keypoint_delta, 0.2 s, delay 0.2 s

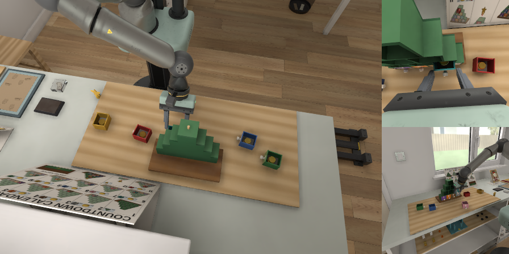R -39 725 373, -8 88 -46, -99 0 16, 55. Base. Camera 819, 2 89 46, 100 -2 0

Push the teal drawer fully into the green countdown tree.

R503505512500501500500500500 B500500500
